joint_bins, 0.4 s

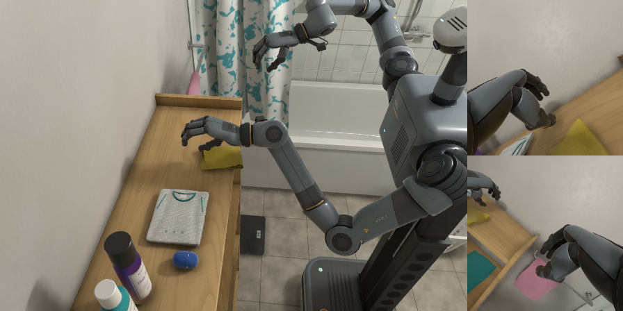R joints 76 105 -47 122 -96 51 -140, 532 -199 135, 41 8 -91, 89 16 42, 25, tips 17 26 124, 25 67 124, 6 68 124, -14 68 121. L joints 38 15 -21 104 -20 -61 41, 710 118 76, 75 4 -67, -66 -3 -75, 41, tips 17 -18 124, 26 -75 124, 6 -76 124, -15 -76 121. Torso joints 876. Camera 534 798 724, 7 -70 -71, -100 -10 0

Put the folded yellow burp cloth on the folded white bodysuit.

128 128 128 128 128 128 128 66 128 128 128 128 128 128 128 128 128 128 128 128 97 123 108 173 82 108 139 110 128 128 128 128 128 128 128 128 128 128 128 128 128
